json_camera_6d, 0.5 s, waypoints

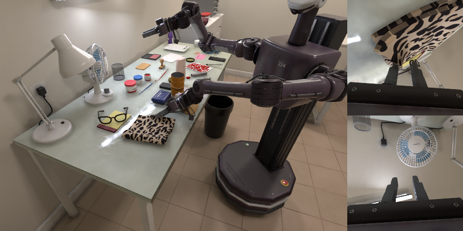R -149 -428 1022, -94 27 20, 0 60 -80, 30. L -77 3 975, -86 47 20, -23 0 -97, 25. Camera 631, 1 -80 -60
{"right": {"position": [-0.149, -0.428, 1.022], "rotation": [0.333, 0.754, 0.567, -0.001, 0.601, -0.799], "gripper": 0.030}, "left": {"position": [-0.077, 0.003, 0.975], "rotation": [0.457, 0.883, -0.105, -0.226, 0.002, -0.974], "gripper": 0.025}}

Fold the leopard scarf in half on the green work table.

{"right": {"position": [-0.149, -0.429, 1.022], "rotation": [0.333, 0.754, 0.566, -0.002, 0.601, -0.799], "gripper": 0.030}, "left": {"position": [-0.074, -0.036, 0.963], "rotation": [0.504, 0.861, 0.065, -0.252, 0.218, -0.943], "gripper": 0.030}}
